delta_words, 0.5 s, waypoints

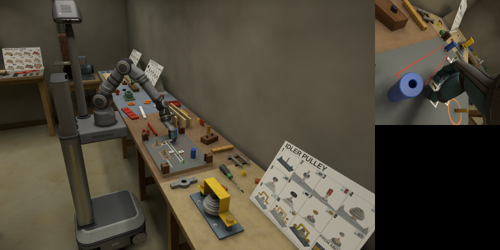R -82 727 1354, -1 100 -2, 50 -1 -87, 34, tips 12 16 105, 18 62 105, 3 63 106. Base. Camera 765, 1 42 91, 100 -2 0

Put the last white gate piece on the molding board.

R up 21 away 1 open 1t500499500i500501500m500500500 B500500500
